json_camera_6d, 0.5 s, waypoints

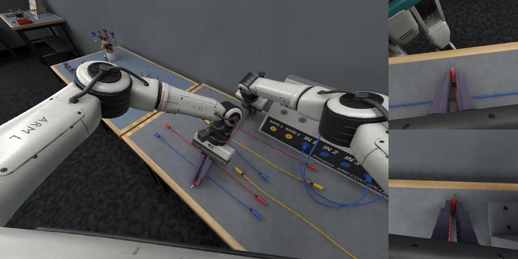R 306 -95 728, 41 27 87, 66 57 -49, 12. L 10 178 493, -34 87 36, -77 -48 42, 11. Base. Head 6 50. Camera 508, 0 -65 -76
{"right": {"position": [0.306, -0.095, 0.728], "rotation": [0.627, -0.777, -0.051, 0.664, 0.568, -0.486], "gripper": 0.012}, "left": {"position": [0.010, 0.178, 0.493], "rotation": [-0.534, 0.135, -0.835, -0.772, -0.481, 0.416], "gripper": 0.011}, "base": [0.000, 0.000, 0.000], "head": [0.101, 0.864]}

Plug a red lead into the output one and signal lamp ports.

{"right": {"position": [0.297, -0.105, 0.708], "rotation": [0.618, -0.785, -0.043, 0.676, 0.558, -0.481], "gripper": 0.000}, "left": {"position": [0.000, 0.136, 0.474], "rotation": [-0.716, -0.017, -0.698, -0.526, -0.645, 0.555], "gripper": 0.000}, "base": [0.000, 0.000, -0.001], "head": [0.101, 0.864]}
